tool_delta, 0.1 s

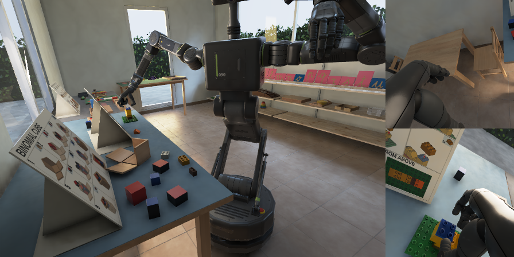R -476 309 1352, 7 98 -19, -91 -2 -42, 28, tips 16 17 107, 16 77 108, 6 43 74, -10 41 66, -21 39 59. L 350 17 612, 0 100 -1, 46 0 89, 96, tips 15 12 123, 21 -106 124, 4 -106 125, -13 -107 122, -28 -104 102. Base. Camera 1146, -2 34 94, 100 6 0

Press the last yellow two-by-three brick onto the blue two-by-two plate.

R537503488500499500501t500500500i500500500m500501499r500500500l500500500 L500500500500500500500 B500500500
